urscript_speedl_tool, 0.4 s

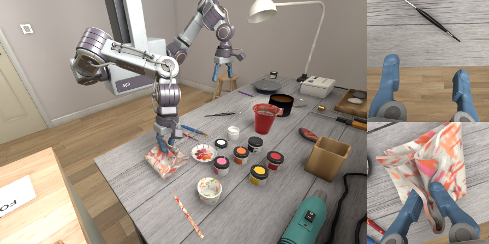R -76 364 442, -12 99 -9, -77 -15 -63, 6. L 160 244 761, 0 100 0, -90 0 -43, 72. Base. Camera 419, -3 52 85, 100 6 0

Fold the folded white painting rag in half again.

speedl(in_tool([0.004, -0.020, 0.024, 0.00, -0.01, 0.00]), a=5) # right
rq_move(208) # right
speedl(in_tool([0.000, 0.000, 0.000, 0.00, 0.00, 0.00]), a=5) # left
rq_move(1) # left
set_base([0.000, 0.000, 0.000])
